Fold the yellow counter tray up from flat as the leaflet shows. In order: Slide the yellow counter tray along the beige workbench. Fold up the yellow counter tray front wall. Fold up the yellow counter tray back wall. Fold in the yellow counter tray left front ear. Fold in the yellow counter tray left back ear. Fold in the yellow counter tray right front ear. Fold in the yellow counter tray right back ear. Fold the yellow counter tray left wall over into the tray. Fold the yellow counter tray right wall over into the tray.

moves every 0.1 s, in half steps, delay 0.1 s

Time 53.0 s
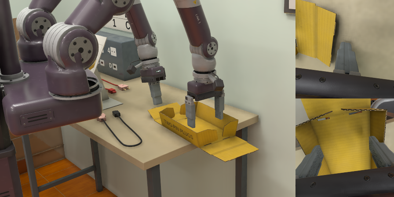C521 R534637552500600500413500450094e506519534 L499643614513597478452526584000e465525612

hold
hold
R498498498
hold
hold
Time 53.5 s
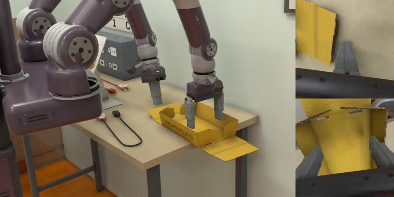C521 R534638553500600500413500450094e506519534 L499643614513597478452526584000e465525612

hold
R498498498 L496498499
R496498497 L494498497
L494498497
R498498500
hold
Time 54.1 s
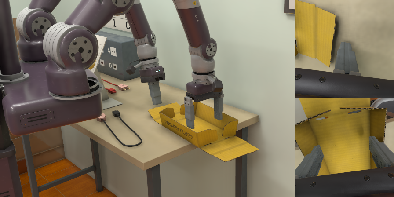C521 R533637553500600500413500450094e506519534 L498643614513597478452526584000e464525612

hold
R495510509495500495500 L497498504
R488526527483500490500 L492500513
R485536534476502487500 L489502521
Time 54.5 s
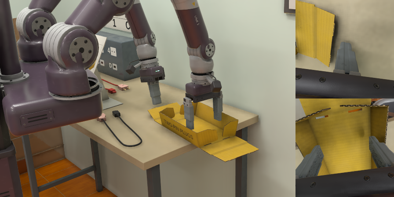C521 R533639554502600496413500450094e505520535 L498643615513597478452526584000e464525612

R484538532476502487500 L487502524
R489530519485500490500 L487502524502500502500
R495518505 L484502526
R498510498 L484502526
